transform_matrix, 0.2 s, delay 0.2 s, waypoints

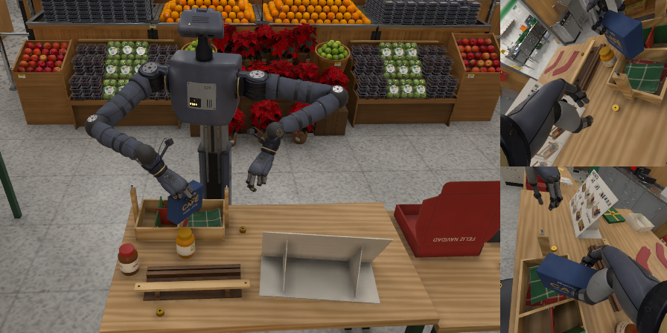R 502 13 223, -33 10 -94, 44 90 -6, 45, tips 15 13 124, 23 74 126, 6 74 126, -10 43 56, -22 42 51. L 401 272 228, 0 0 -100, -90 43 0, 26, tips 15 -26 125, 24 -67 126, 6 -67 126, -10 -40 66, -21 -39 60. Base. Camera 1760 414 1231, -82 -10 -56, -14 99 2
right matrix: -0.836 0.440 -0.327 0.502 0.432 0.896 0.100 0.013 0.337 -0.058 -0.940 0.223; gripper: 0.045; thumb: 0.015 0.013 0.124; index: 0.023 0.074 0.126; middle: 0.006 0.074 0.126; ring: -0.010 0.043 0.056; little: -0.022 0.042 0.051
left matrix: -0.431 -0.902 0.000 0.401 -0.902 0.431 0.003 0.272 -0.002 0.001 -1.000 0.228; gripper: 0.026; thumb: 0.015 -0.026 0.125; index: 0.024 -0.067 0.126; middle: 0.006 -0.067 0.126; ring: -0.010 -0.040 0.066; little: -0.021 -0.039 0.060
base: 0.000 0.000 0.000

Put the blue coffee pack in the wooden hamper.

right matrix: -0.925 0.147 -0.351 0.484 0.168 0.985 -0.027 -0.063 0.342 -0.084 -0.936 0.220; gripper: 0.030; thumb: 0.018 0.045 0.116; index: 0.022 0.059 0.122; middle: 0.006 0.060 0.122; ring: -0.011 0.042 0.057; little: -0.021 0.041 0.051
left matrix: -0.431 -0.903 0.000 0.401 -0.903 0.431 0.002 0.272 -0.002 0.001 -1.000 0.228; thumb: 0.015 -0.027 0.125; index: 0.024 -0.068 0.126
base: 0.000 0.000 0.001
